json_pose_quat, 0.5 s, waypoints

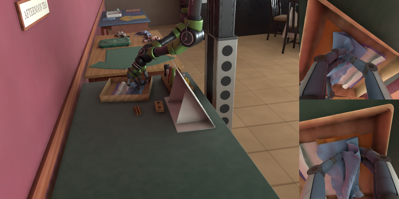R 370 -178 29, 2 1 -100, -97 26 -1, 35, tips 0 -27 146, 12 26 147, -12 25 147. L 428 -22 54, 12 -10 -99, 96 26 9, 0, tips 0 -3 142, 12 -14 146, -12 -16 144. Base. Camera 467 1622 743, -7 -90 -42, -99 11 -7
{"right": {"position": [0.370, -0.178, 0.029], "rotation": [0.008, -0.608, 0.794, -0.002], "gripper": 0.035, "thumb": [0.000, -0.027, 0.146], "index": [0.012, 0.026, 0.147], "middle": [-0.012, 0.025, 0.147]}, "left": {"position": [0.428, -0.022, 0.054], "rotation": [0.079, 0.609, 0.789, -0.002], "gripper": 0.000, "thumb": [0.000, -0.003, 0.142], "index": [0.012, -0.014, 0.146], "middle": [-0.012, -0.016, 0.144]}, "base": [0.000, 0.000, 0.000]}

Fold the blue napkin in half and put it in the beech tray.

{"right": {"position": [0.376, -0.185, 0.029], "rotation": [0.003, -0.558, 0.830, -0.004], "gripper": 0.049, "thumb": [0.000, -0.034, 0.146], "index": [0.012, 0.032, 0.147], "middle": [-0.012, 0.033, 0.147]}, "left": {"position": [0.428, -0.023, 0.054], "rotation": [0.077, 0.610, 0.789, -0.001], "thumb": [0.000, -0.014, 0.135], "index": [0.012, 0.001, 0.141], "middle": [-0.012, -0.010, 0.142]}}
